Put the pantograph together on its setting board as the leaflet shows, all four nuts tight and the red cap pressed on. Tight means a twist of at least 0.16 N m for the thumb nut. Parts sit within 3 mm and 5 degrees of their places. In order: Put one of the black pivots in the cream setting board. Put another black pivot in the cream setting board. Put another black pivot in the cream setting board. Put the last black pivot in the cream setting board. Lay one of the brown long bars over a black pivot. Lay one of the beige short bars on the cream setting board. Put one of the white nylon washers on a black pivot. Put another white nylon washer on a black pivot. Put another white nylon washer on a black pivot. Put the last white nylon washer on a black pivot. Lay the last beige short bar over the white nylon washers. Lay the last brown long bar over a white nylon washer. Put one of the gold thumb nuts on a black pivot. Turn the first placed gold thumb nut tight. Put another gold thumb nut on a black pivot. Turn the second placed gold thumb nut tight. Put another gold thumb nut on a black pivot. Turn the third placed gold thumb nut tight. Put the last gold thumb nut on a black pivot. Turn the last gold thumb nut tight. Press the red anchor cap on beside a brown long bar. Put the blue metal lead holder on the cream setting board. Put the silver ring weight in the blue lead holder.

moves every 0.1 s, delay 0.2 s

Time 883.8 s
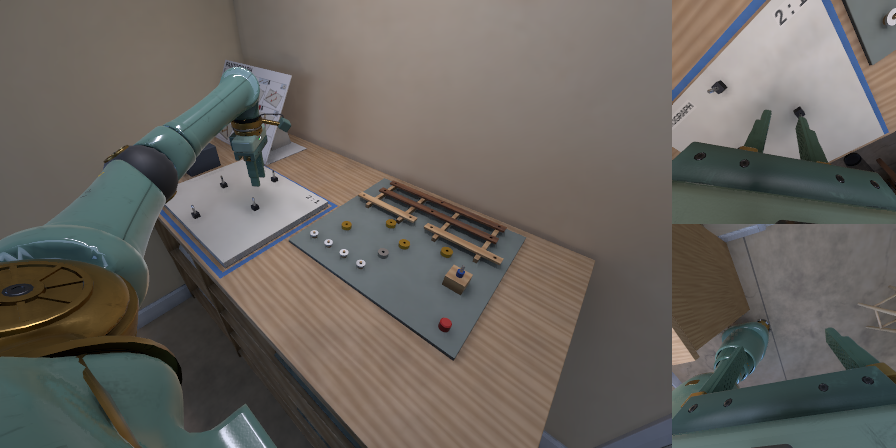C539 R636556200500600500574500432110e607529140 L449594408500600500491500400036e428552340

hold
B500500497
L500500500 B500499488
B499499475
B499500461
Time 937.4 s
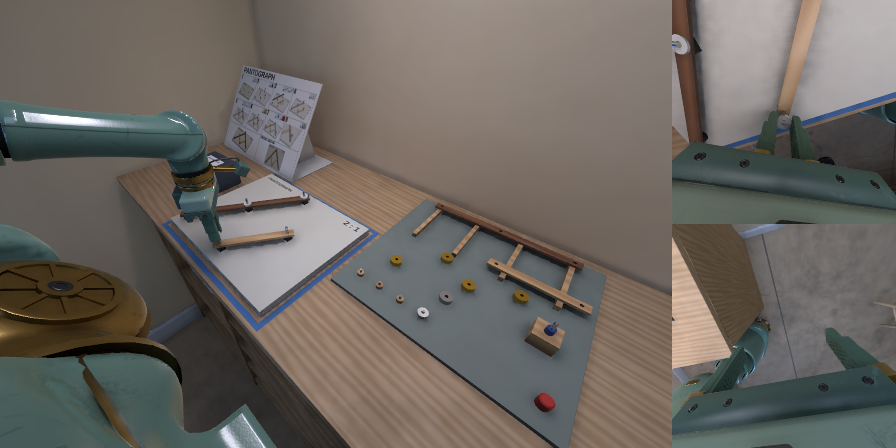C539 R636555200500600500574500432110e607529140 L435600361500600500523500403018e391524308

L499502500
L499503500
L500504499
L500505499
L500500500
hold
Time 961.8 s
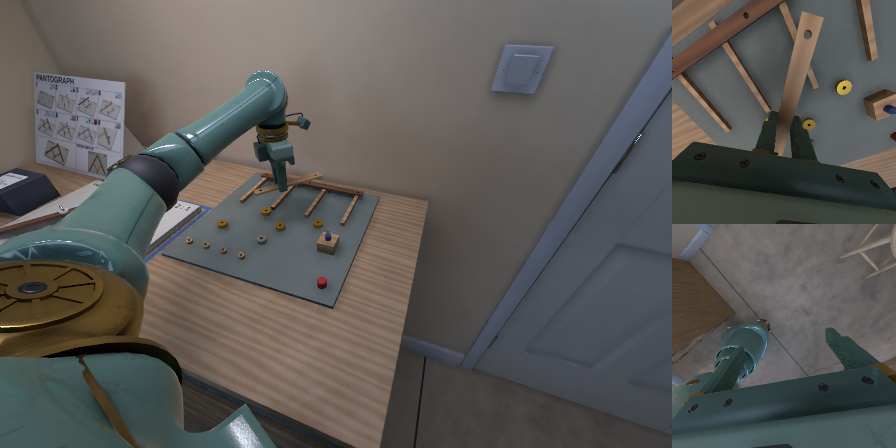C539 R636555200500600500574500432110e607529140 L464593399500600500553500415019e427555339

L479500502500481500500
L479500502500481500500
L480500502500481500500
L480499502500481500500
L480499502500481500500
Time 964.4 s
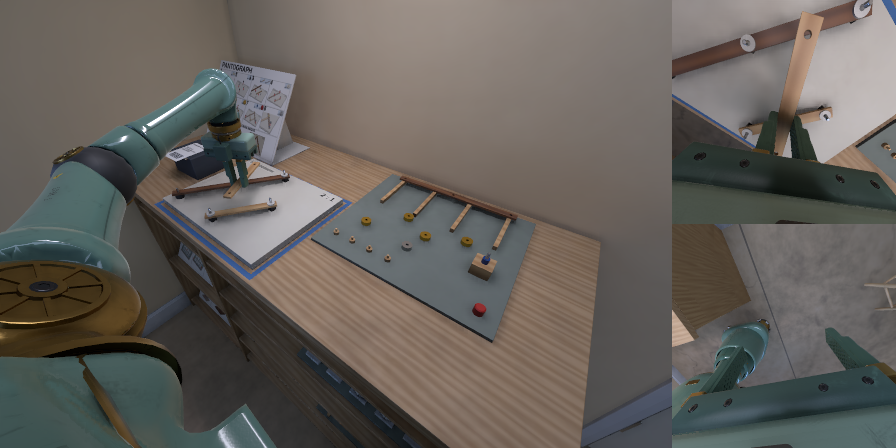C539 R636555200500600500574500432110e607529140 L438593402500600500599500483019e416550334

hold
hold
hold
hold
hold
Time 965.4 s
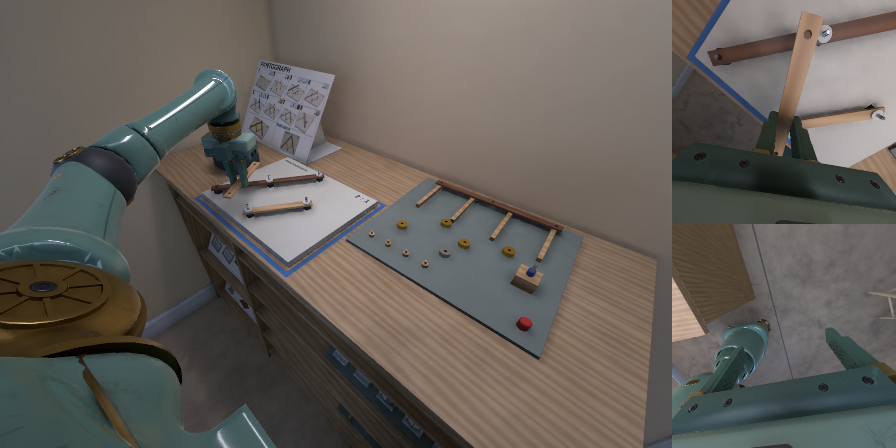C539 R636555200500600500574500432110e607529140 L438593402500600500599500483019e415550334

L526511507505500495500
L521516506505501496500
L509516503503501497500
L502510501502500498500
hold
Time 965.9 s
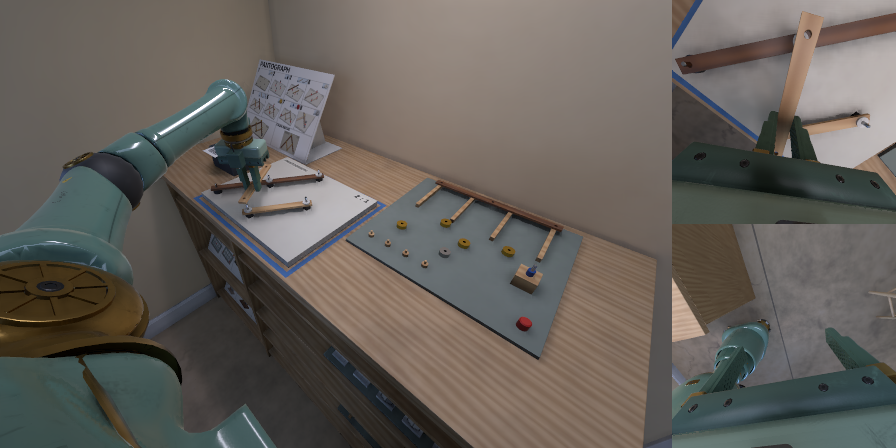C539 R636555200500600500574500432110e607529140 L446598404505600505598496482019e417552334

hold
hold
hold
L498500500
hold
hold
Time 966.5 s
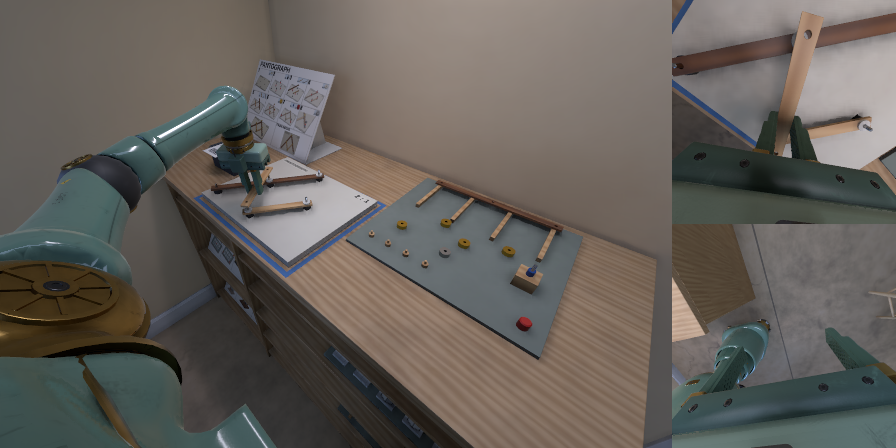C539 R636555200500600500574500432110e607529140 L446600404506600507598495483019e416553334

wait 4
L500502500
L500504500
L499505499
L499504499
L500502500
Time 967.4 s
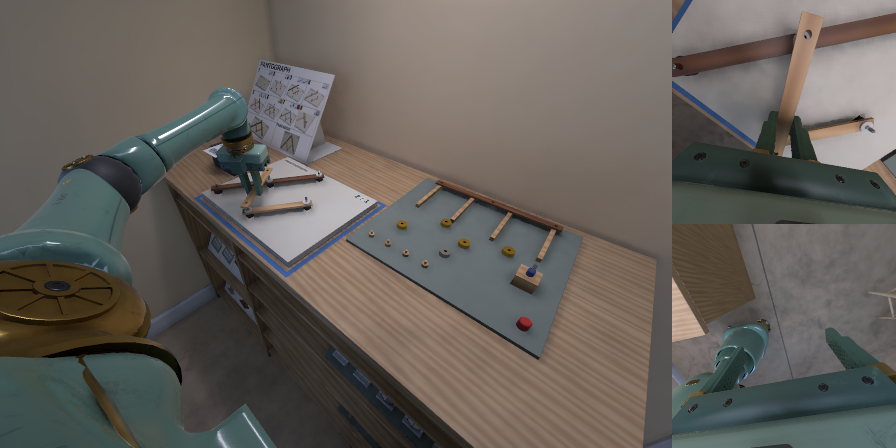C539 R636555200500600500574500432110e607529140 L446601405506600506598495483019e416553334

L500502500
L500502500
L499502500
L500502500
L500502500499500500500
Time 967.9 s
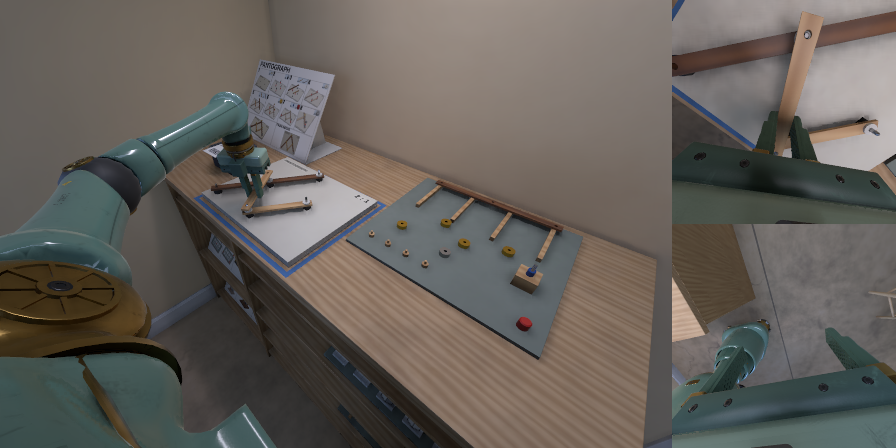C539 R636555200500600500574500432110e607529140 L446603404506600506598495483019e416553334

L500501500498500500500
L499501500498500500500
L500501499498500500500
L500501499498500501500
L500500499498500503500
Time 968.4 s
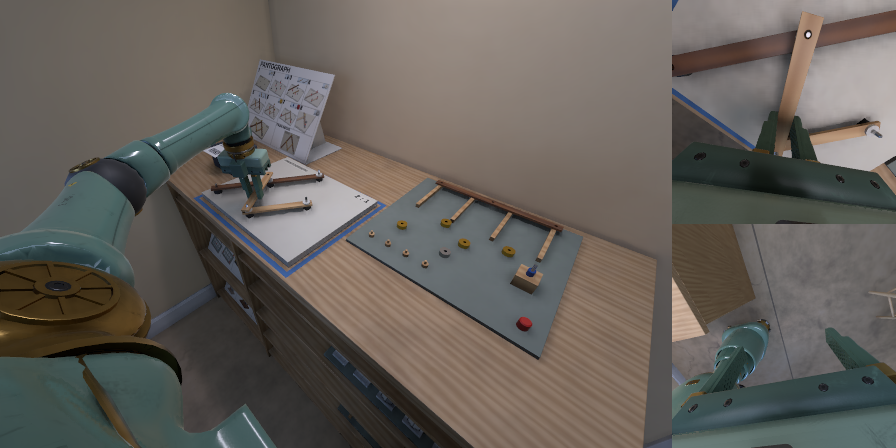C539 R636555200500600500574500432110e607529140 L446604405506600504598495483019e417554334

L500500500498500504500
L500501500498500504500
L499501499499500503500
hold
hold
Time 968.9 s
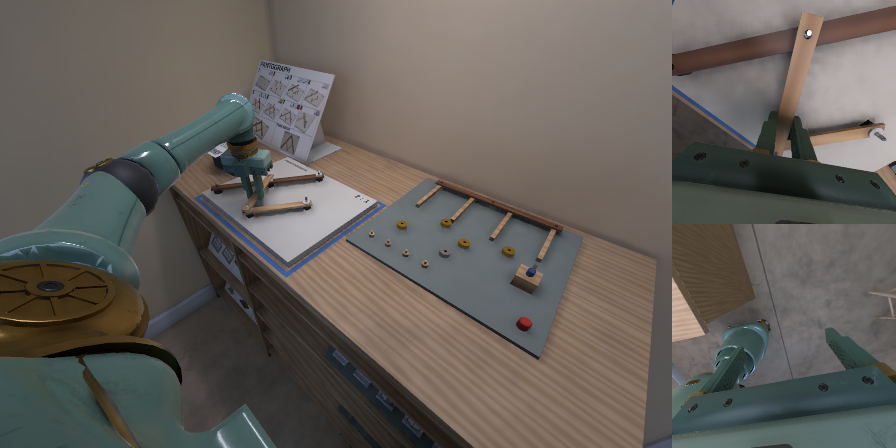C539 R636555200500600500574500432110e607529140 L446605404501600500599499483019e421555336

hold
hold
L500500500500500500515
hold
hold
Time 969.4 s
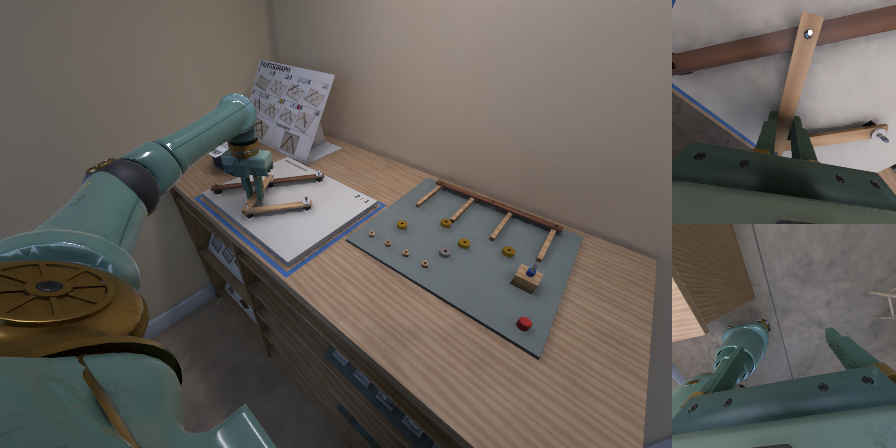C539 R636555200500600500574500432110e607529140 L446605404500600500599500483019e421555336

hold
L500489499
L500471499
L500460499
L500460500
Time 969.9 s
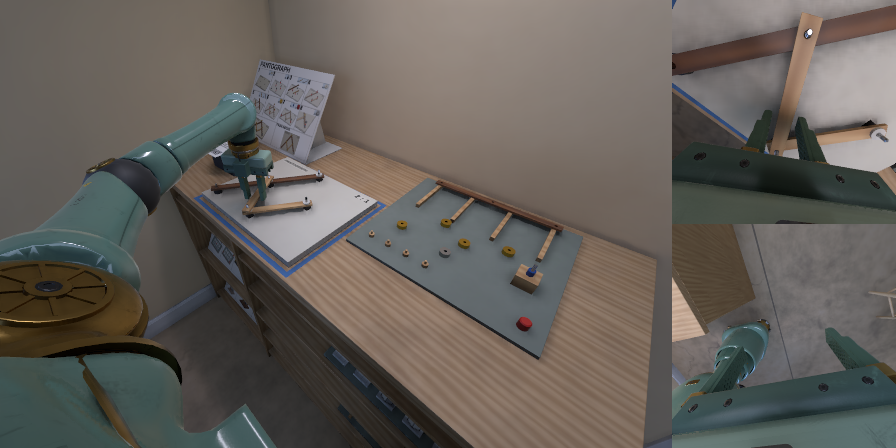C539 R636555200500600500574500432110e607529140 L446603404500600500599500483034e421555336

L500472500
L500487500
hold
hold
hold
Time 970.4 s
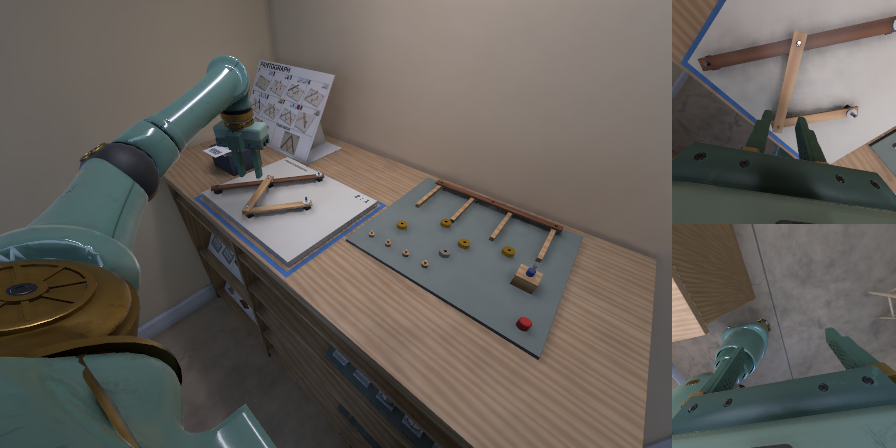C539 R636555200500600500574500432110e607529140 L446587404500600500599500483034e422550338

L497501500500492500505
L495502501500484500500
L494502501500481500500
L494501501500481500497
L494501500500481500500
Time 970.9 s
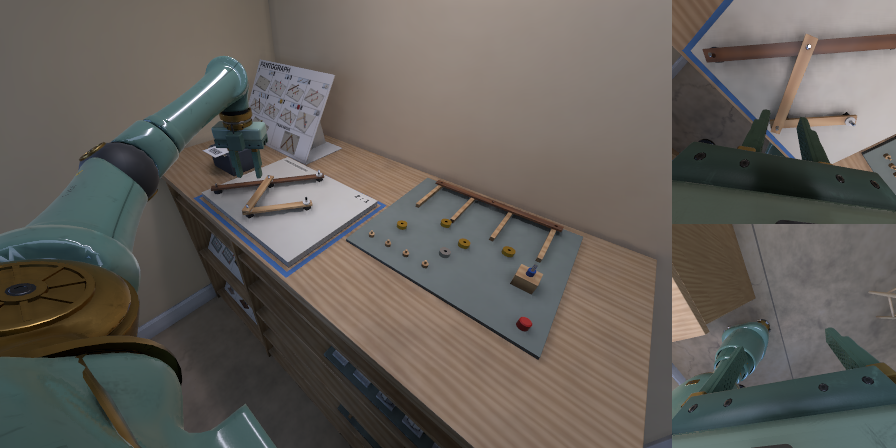C539 R636555200500600500574500432110e607529140 L445588405500600500600500498039e422550338

L494501500500481500500
L495501501500481500500
L495501501500481500500
L495501501500482500500
L494501501500482500500
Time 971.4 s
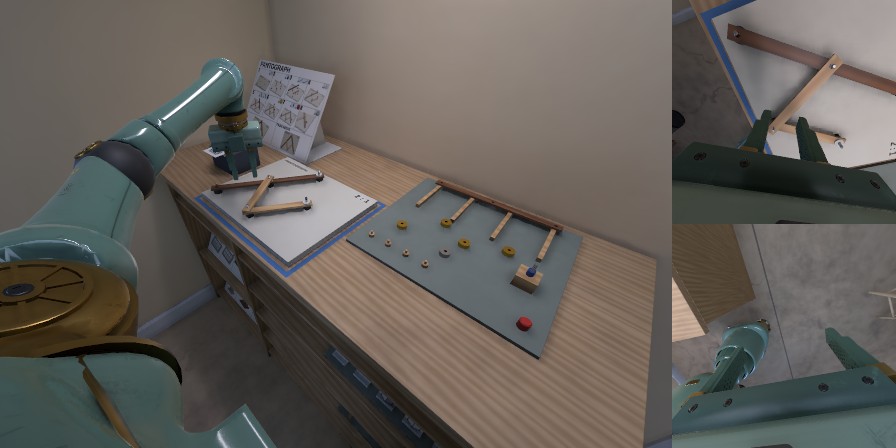C539 R636555200500600500574500432110e607529140 L442589405500600500594500533036e421549337

L494501501500481500500
L494502500500481500500
L494502500500481500500
L494501501500481500500
L494501501500481500500
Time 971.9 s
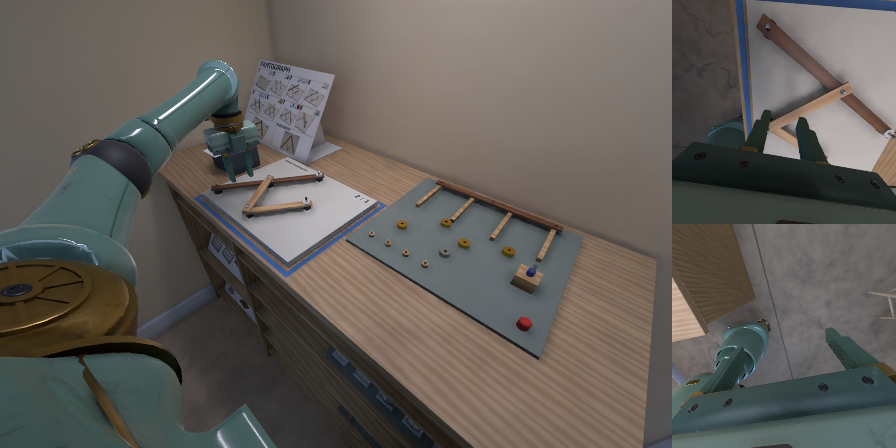C539 R636555200500600500574500432110e607529140 L439590406500600500577500563036e420548337

L494501501500481500500
L494501501500481500500
L494501501501482500500
L494502500501482500500
L494502500500481500500
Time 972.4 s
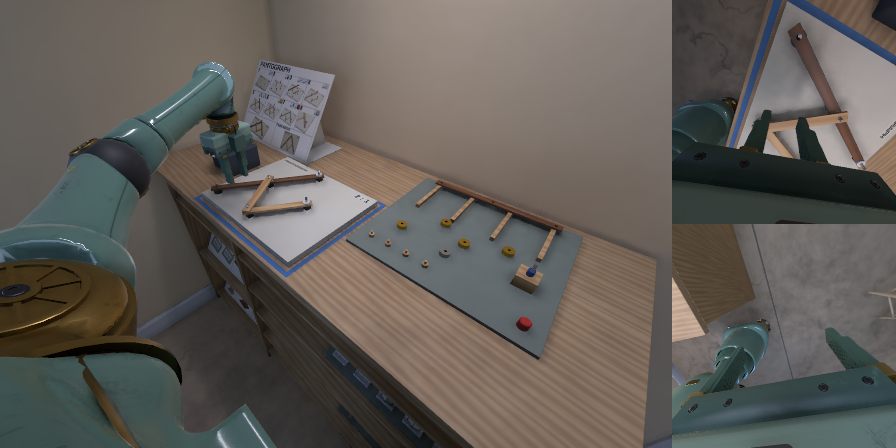C539 R636555200500600500574500432110e607529140 L436591406500600500550500587036e420548337

L495502501500481499500
L495501501500481500500
L495501501500481500500
L495502501500481500500
L496503500500482500500
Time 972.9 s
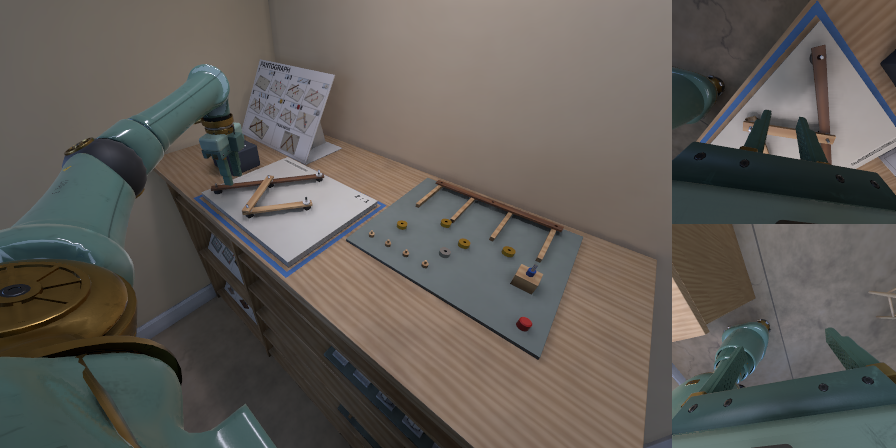C539 R636555200500600500574500432110e607529140 L433592407500600500517500599036e419548336

L497504500500483500500
L498502500500489500500
hold
hold
hold
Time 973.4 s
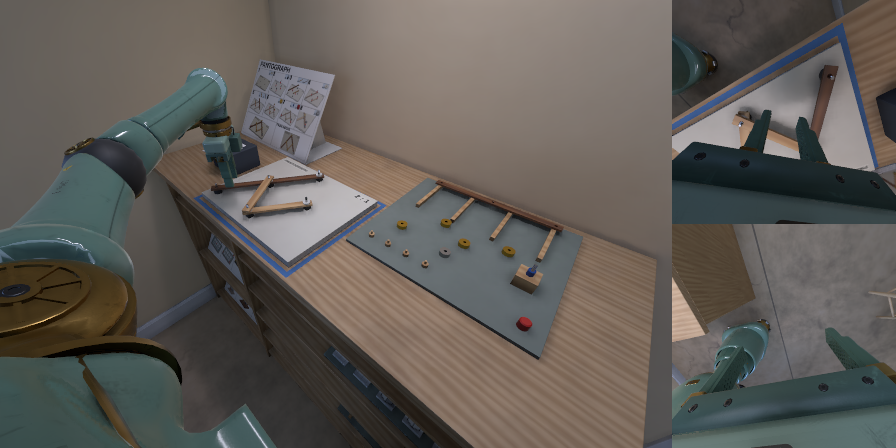C539 R636555200500600500574500432110e607529140 L431594407500600500490500599036e419548336

B501501495
B502503485
B504506473
L500500500 B506508462
B507510453
B508511445
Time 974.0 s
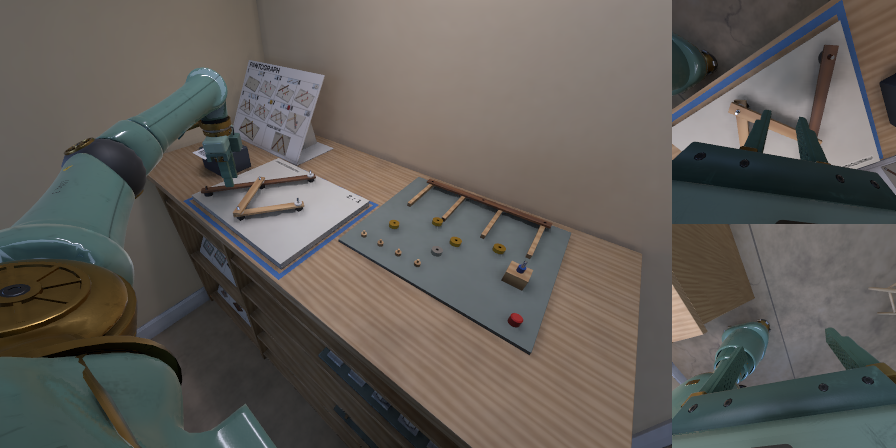C539 R636555200500600500574500432110e607529140 L431593407500600500490500599036e419548336

B510513436
B511514430
B512515425
B513516421
B513516420
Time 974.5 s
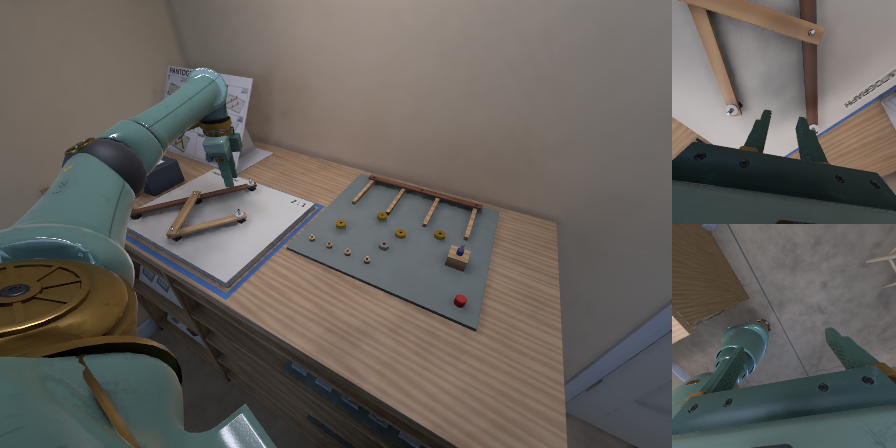C539 R636555200500600500574500432110e607529140 L431594407500600500490500599036e419548336

B513516420
B513516421
B512515424
B511514429
B510513435
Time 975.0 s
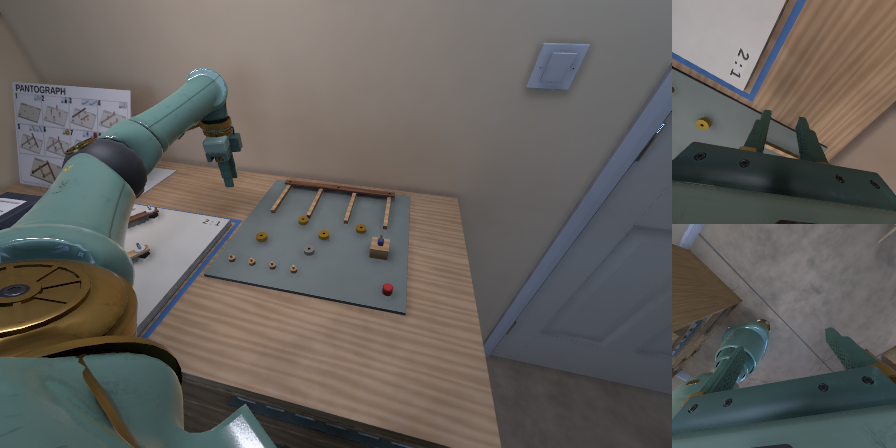C539 R636555200500600500574500432110e607529140 L431594407500600500490500599036e419548336

B509512443
B508510452
B506508462
B504505473
B503503483
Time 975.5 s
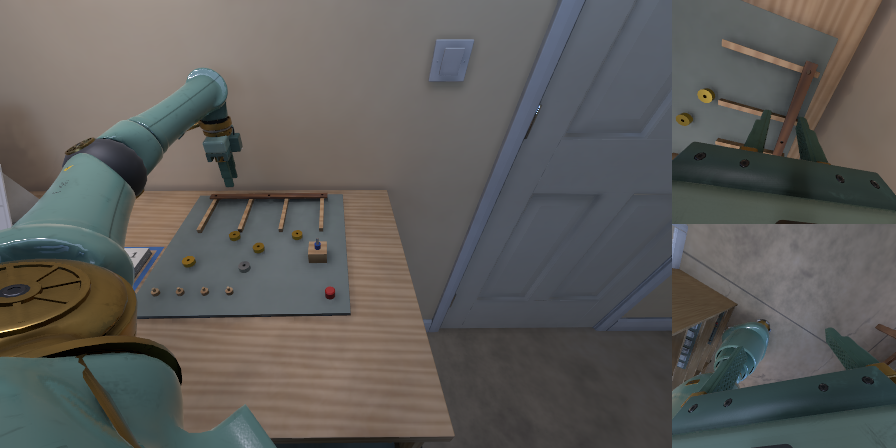C539 R636555200500600500574500432110e607529140 L431594407500600500490500599036e419548336

hold
hold
hold
hold
hold
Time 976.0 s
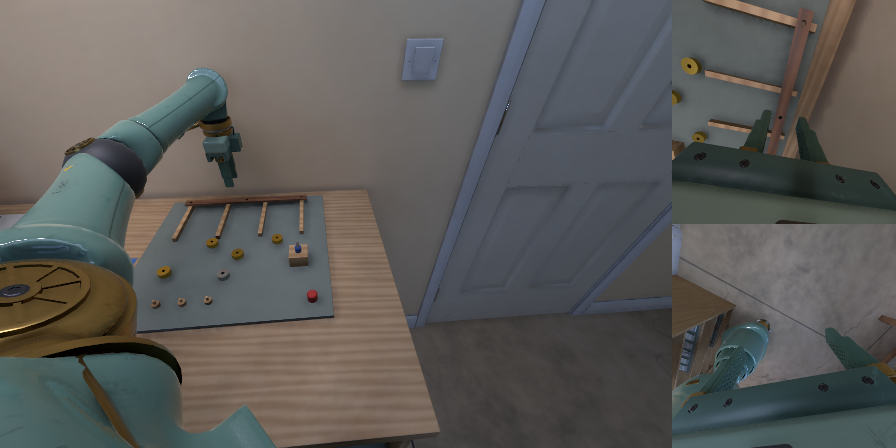C539 R636555200500600500574500432110e607529140 L431594407500600500490500599036e419548336

L501512500
L501525500
L501532500
L501531500
L500525499
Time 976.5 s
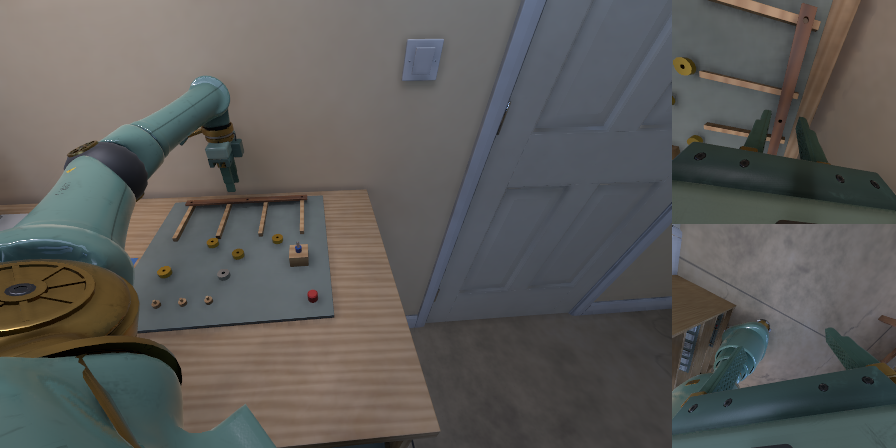C539 R636555200500600500574500432110e607529140 L432599407500600500490500599036e419549336

L500517499
L500508500
hold
hold
L499499499500500500464
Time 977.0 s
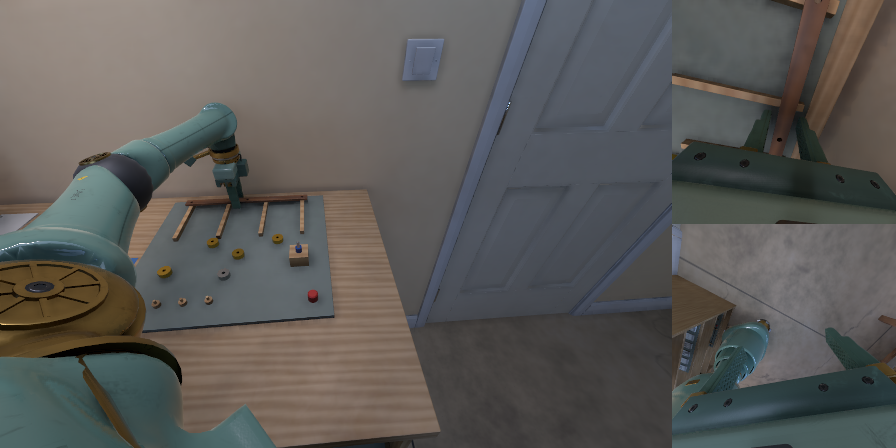C539 R636555200500600500574500432110e607529140 L432611407500600500490500599036e420553336

hold
hold
hold
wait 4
L501499501
L502499501
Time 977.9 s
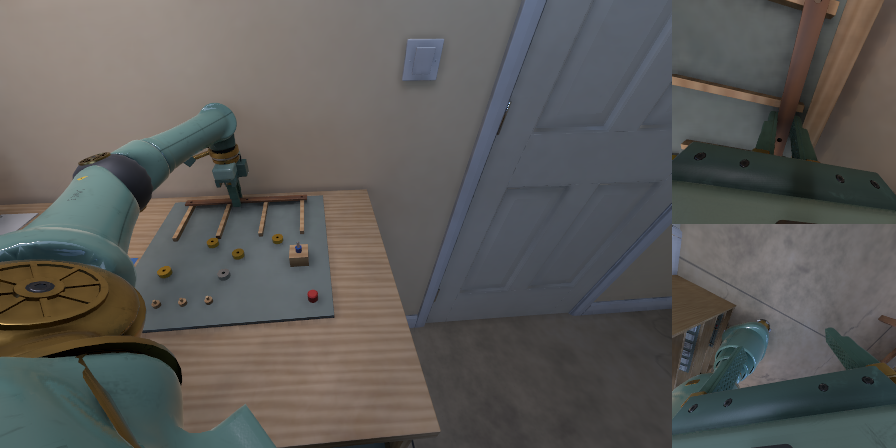C539 R636555200500600500574500432110e607529140 L432611407500600500490500600019e419553336

hold
hold
hold
L499485499
L500472499
L501468498500501500500
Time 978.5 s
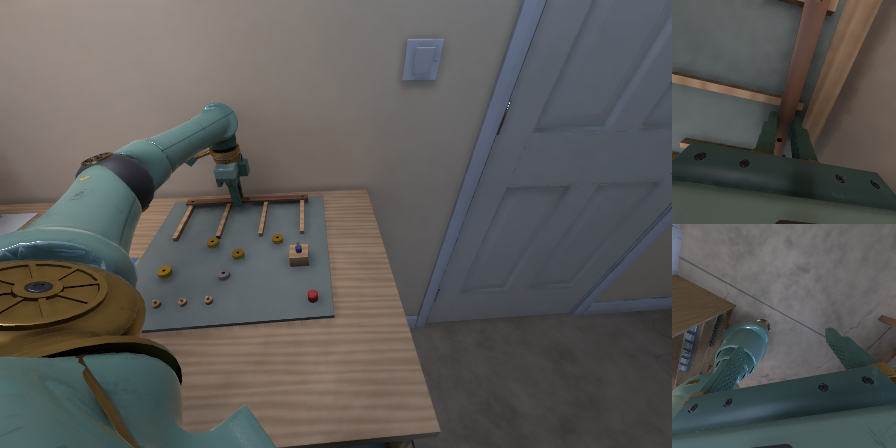C539 R636555200500600500574500432110e607529140 L432610408500600500490500599019e420553336

L502474496500503500500
L503481496500509500500
L504486495500515500500
L506489493500518500500
L507492492499519500500
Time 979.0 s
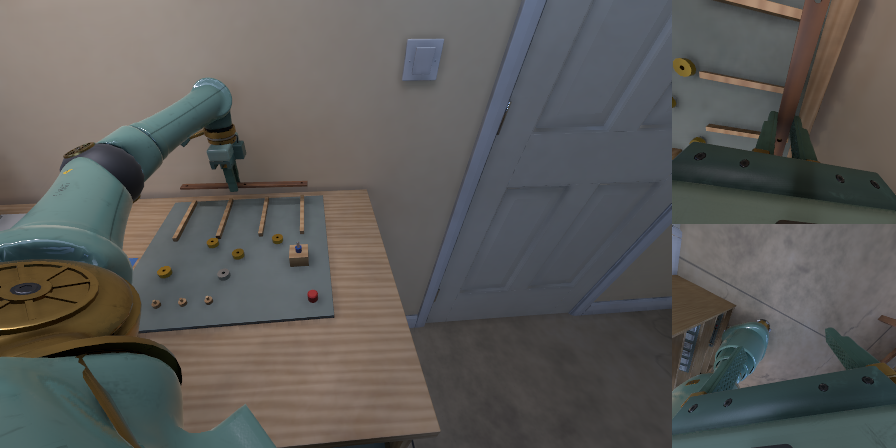C539 R636555200500600500574500432110e607529140 L433597406500600500496500600019e418549336

L508494491499519500500
L509495491500518500500
L509497490500518500500
L509499490499519499500
L509499490499519499500
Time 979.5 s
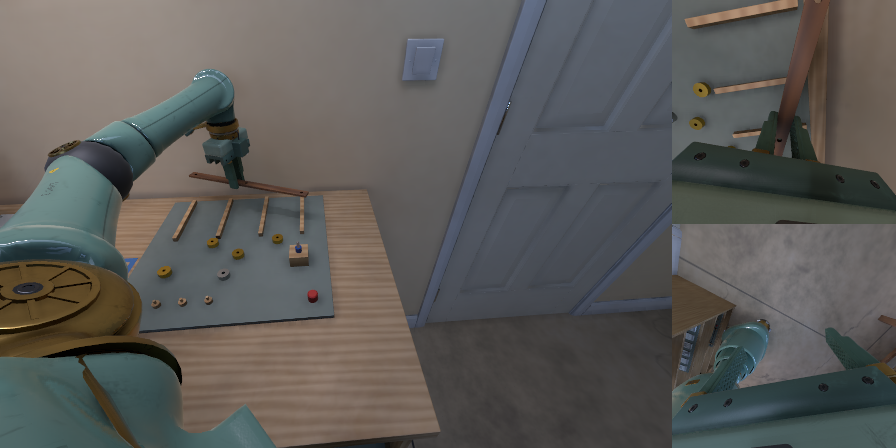C539 R636555200500600500574500432110e607529140 L437593402500600500530500595019e415548334

L509499490500518500500
L509500489500518500500
L509500489500519500500
L509499490500519500500
L509499490499518500500
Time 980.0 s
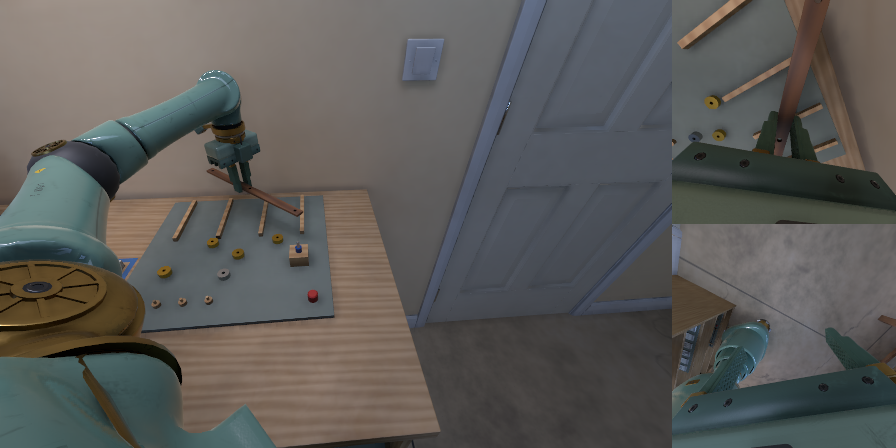C539 R636555200500600500574500432110e607529140 L442593397500600500561500579019e411547332

L509499490499518500500
L510500490500519499500
L510500491500519499500
L509500491500518500500
L509500490500518500500
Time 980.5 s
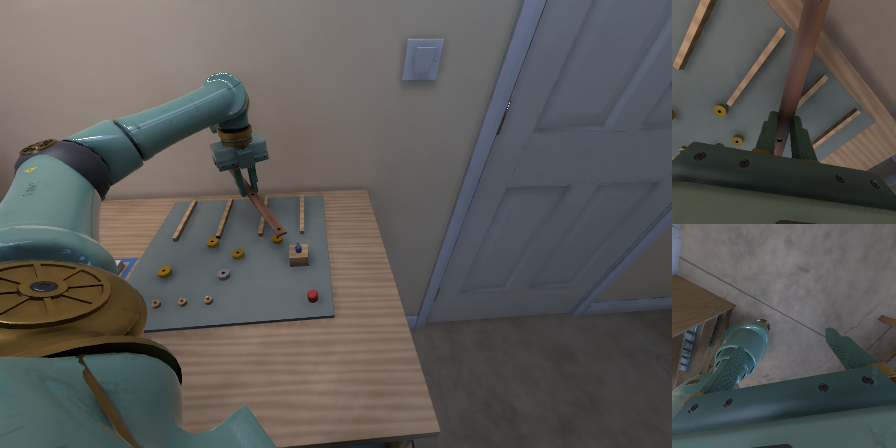C539 R636555200500600500574500432110e607529140 L447593392500600500585500553019e409546330

L509500490500519500500
L509499490499519500500
L509499490499518500500
L509499490500518500500
L509499489500519500500
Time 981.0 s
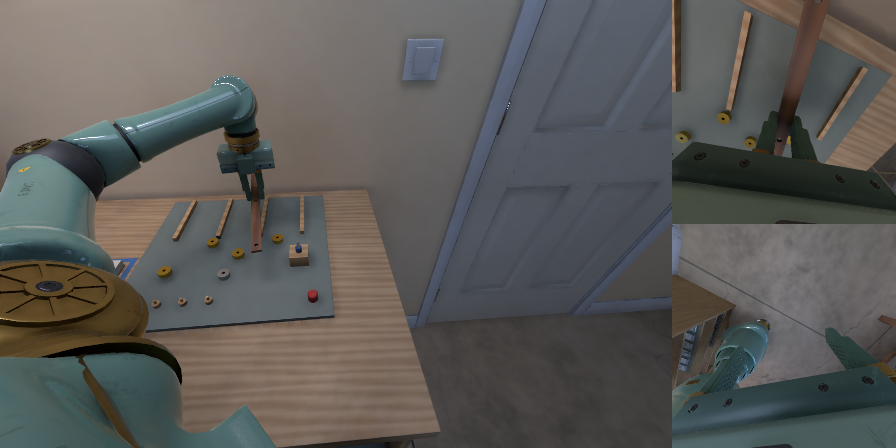C539 R636555200500600500574500432110e607529140 L452593387500600500598500521019e408546330

L509499489500519500500
L509500491500517500500
L505500495500510500500
hold
L500499499
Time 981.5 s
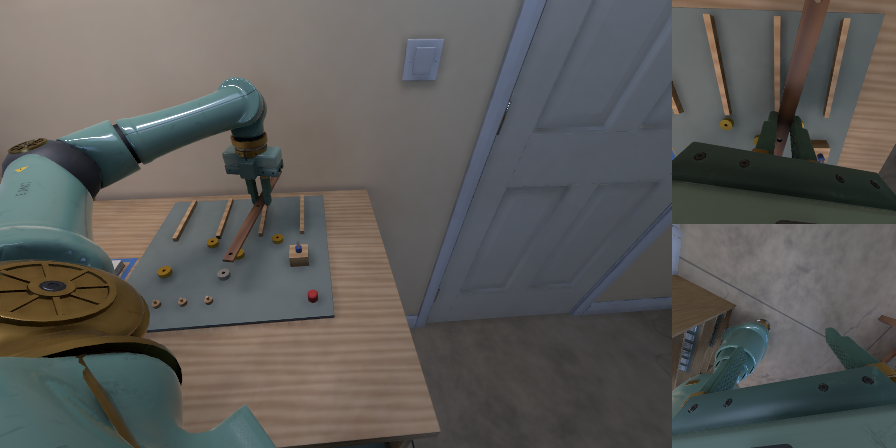C539 R636555200500600500574500432110e607529140 L457593382500600500599500487019e408545329

hold
hold
B500500505
B501499515
B502498527
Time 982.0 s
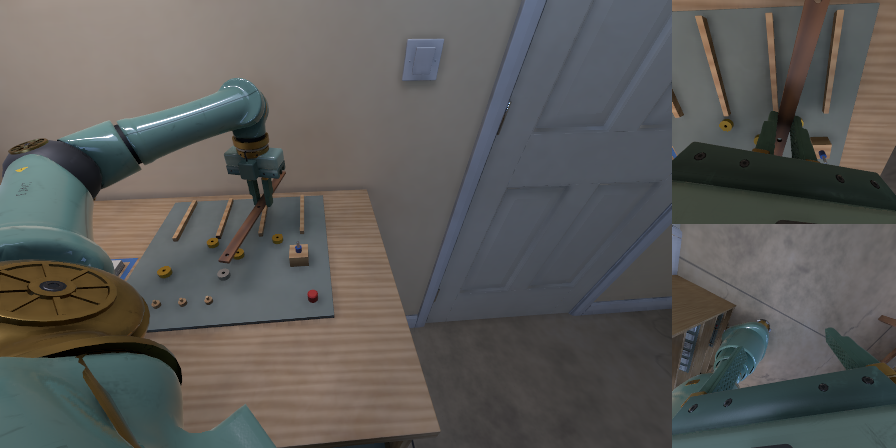C539 R636555200500600500574500432110e607529140 L458593381500600500599500484019e408545329

B503497537
B503497547
B503496556
B504496563
B505496569
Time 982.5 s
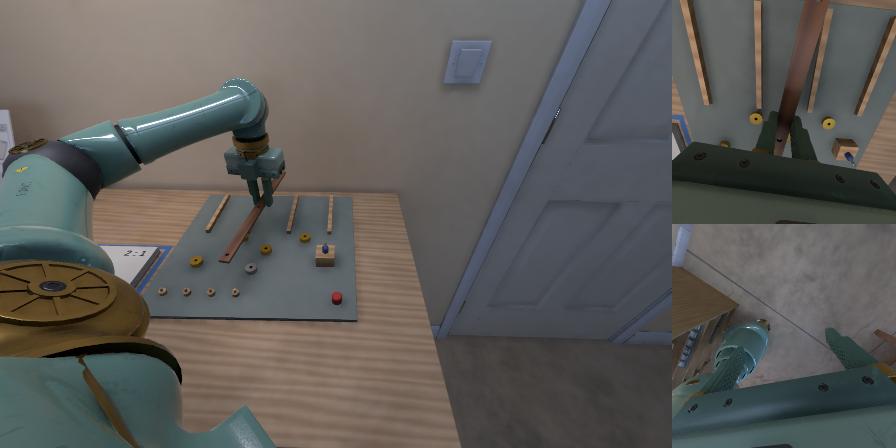C539 R636555200500600500574500432110e605529138 L458593381500600500599500484019e410545331

B505495575
B505494579
B506495580
B506495581
B505495579
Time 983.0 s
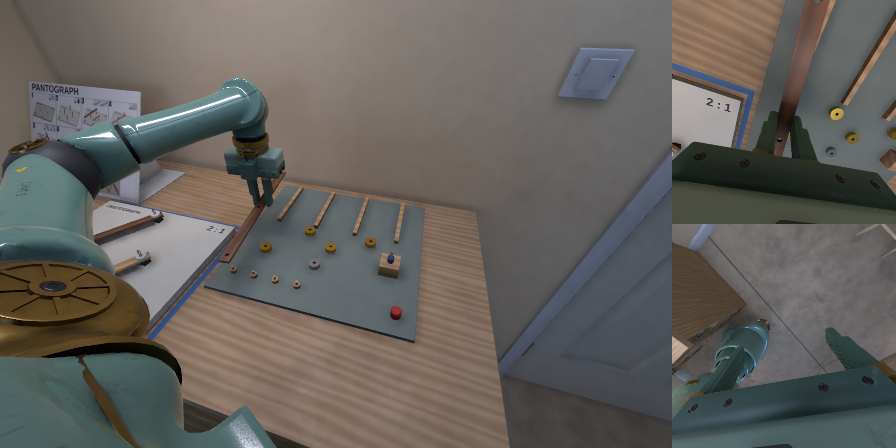C539 R636555200500600500574500432110e604529137 L458593381500600500599500484019e411545332

B505495576
B505495570
B504495564
B504496557
B503497548
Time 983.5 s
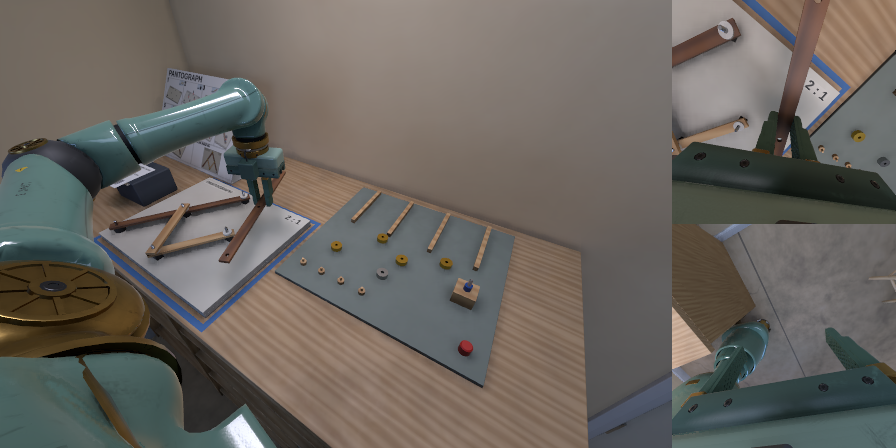C539 R636555200500600500574500432110e605529137 L458593381500600500599500484019e410545331

B502498538
B502498528
B501499517
hold
hold
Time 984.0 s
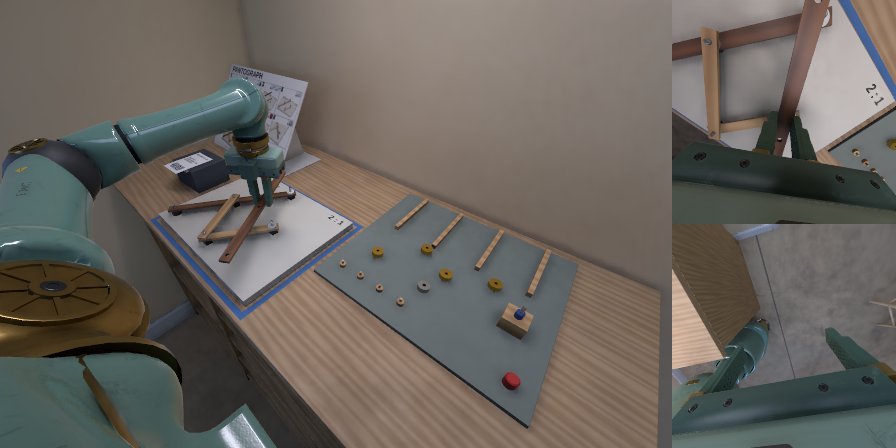C539 R636555200500600500574500432110e607529139 L458593381500600500599500484019e409545330

hold
hold
L512507502502500497500
L523515503505500495500
L519518503505501495500
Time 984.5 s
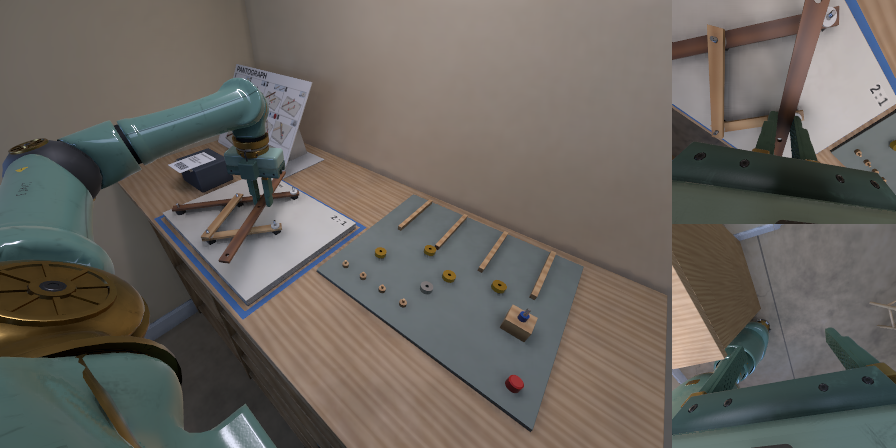C539 R636555200500600500574500432110e607529140 L458593381500600501599500484019e408545329

L509516501503501496500
L502509500
hold
hold
hold
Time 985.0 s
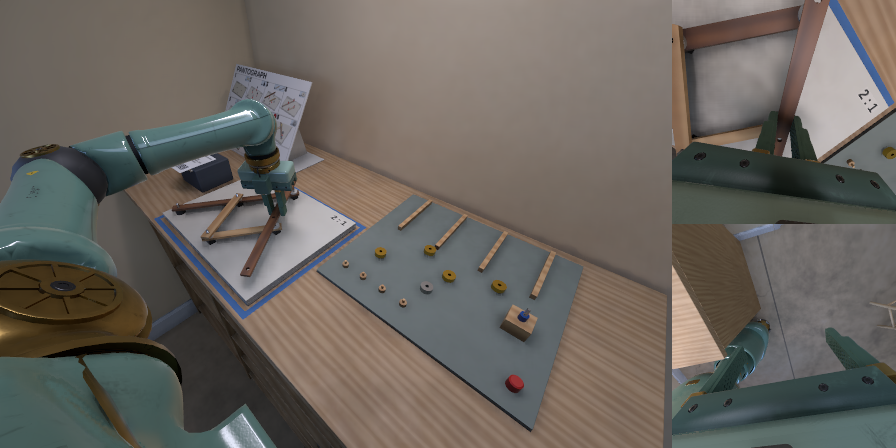C539 R636555200500600500574500432110e607529140 L465600382507600506598494483019e409547330

L499500500
hold
L499501500
L499502499
L500503499
L500504499
L500505500
L500505500
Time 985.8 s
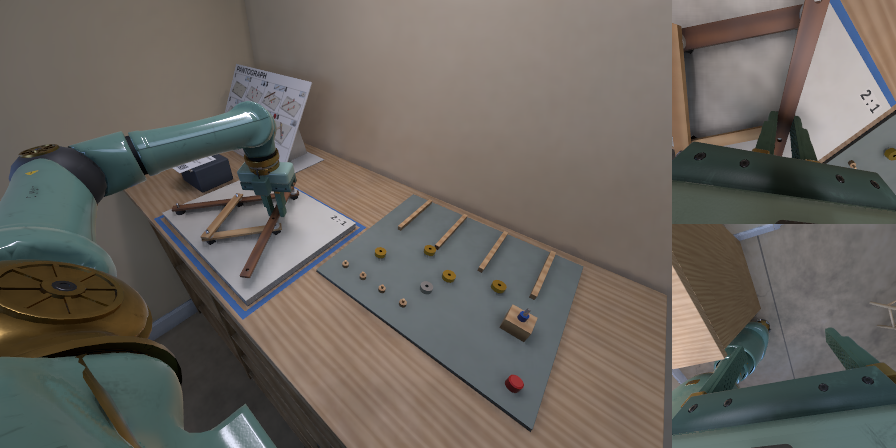C539 R636555200500600500574500432110e607529140 L465601382506600506598495483019e408547330

L500503500
L500502500
L500502500
L500502500
L499501500
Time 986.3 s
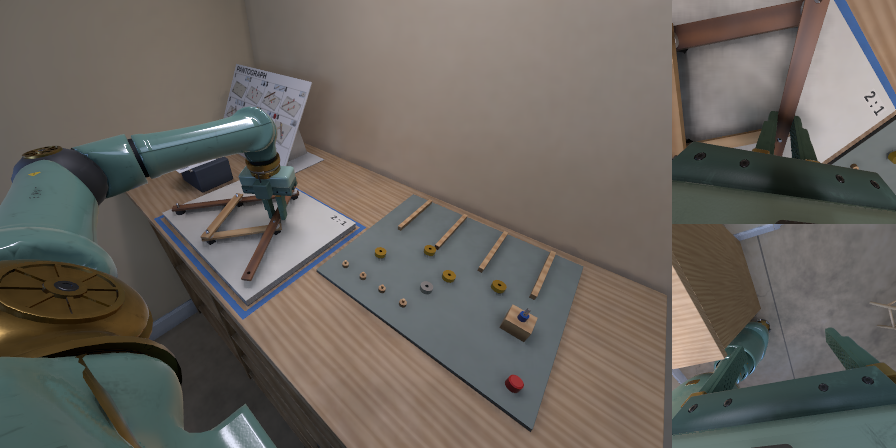C539 R636555200500600500574500432110e607529140 L465604382506600506598495483019e408548330

L499501500
L499501499499500500500
L500501499498500501500
L500500500497500501500
L500500500497500501500
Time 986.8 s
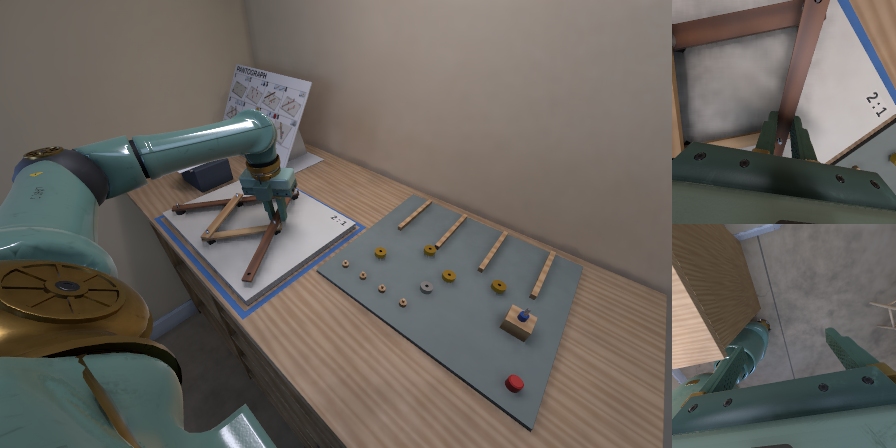C539 R636555200500600500574500432110e607529140 L465605382507600505598494483019e409548330

L500500500498500502500
L500500499499500504500
L500500499499500504500
L500500500499500503500
hold
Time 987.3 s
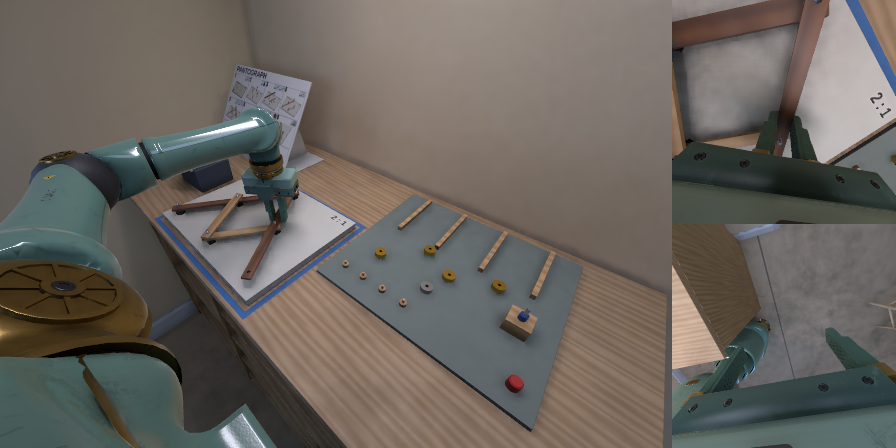C539 R636555200500600500574500432110e607529140 L465605382503600501599497483019e411551331

hold
hold
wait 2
L498500499
hold
hold
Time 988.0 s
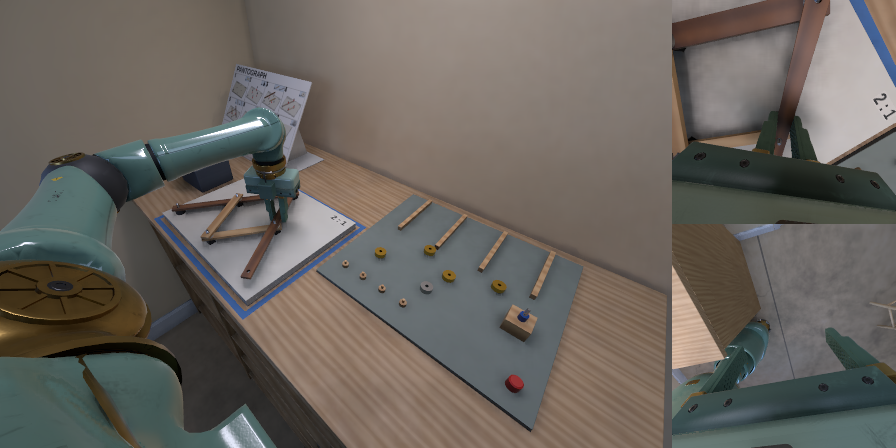C539 R636555200500600500574500432110e607529140 L465605382500600500599500483019e413551332

hold
L500500499500500500515
hold
hold
hold
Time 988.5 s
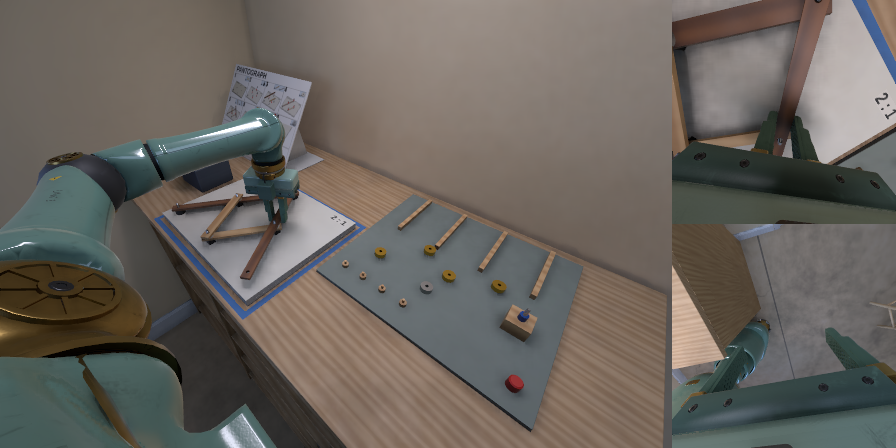C539 R636555200500600500574500432110e607529140 L465606382500600500599500483033e412551332

hold
L499487500
L499467500
L499457500
L499459500
L500473500
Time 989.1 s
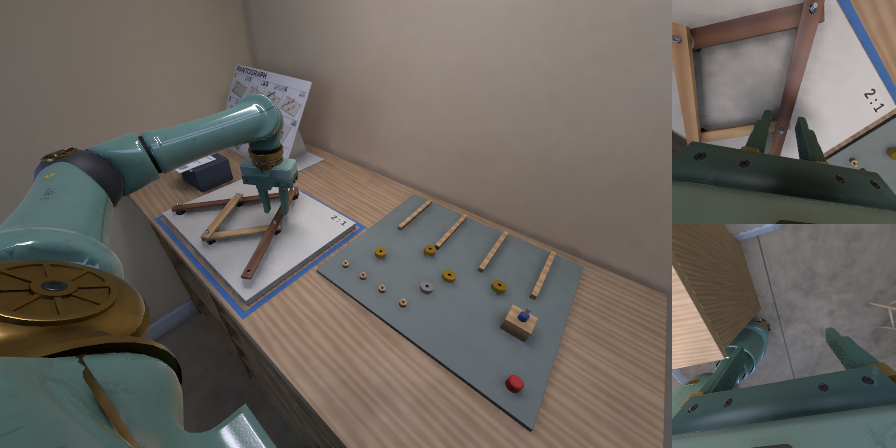C539 R636555200500600500574500432110e607529140 L464597382500600500599500483034e412550332

L500488500
hold
hold
L500502500
L501513500502500500500
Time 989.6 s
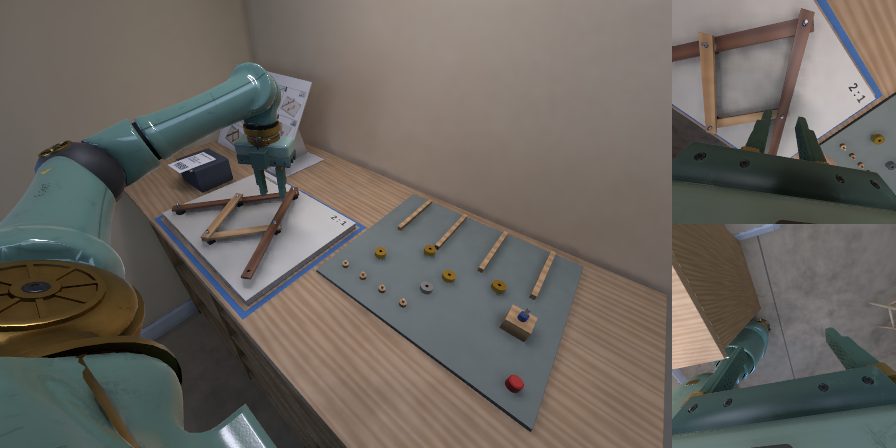C539 R636555200500600500574500432110e607529140 L464587382500600500599500483034e413547333

L502525500505500499500
L501532500506500499500
L501532500506501499500
L501526500
L500517500
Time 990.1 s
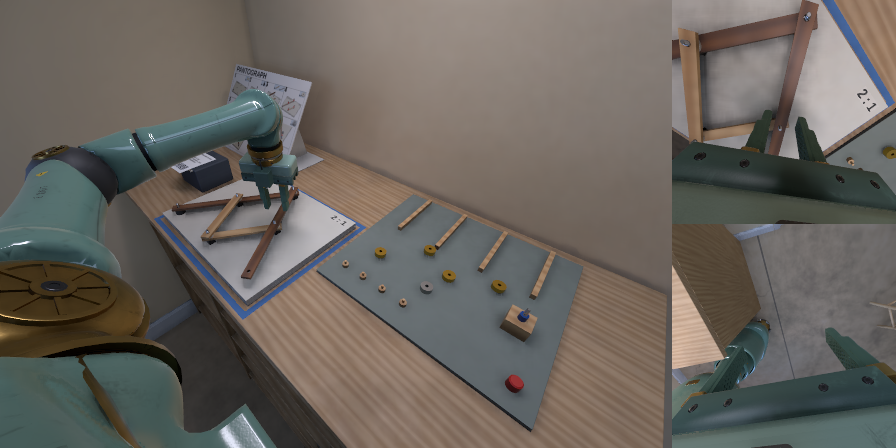C539 R636555200500600500574500432110e607529140 L465598382501600507599500483034e411548331

L500508500
hold
L500500499
L500500499501500500466
hold
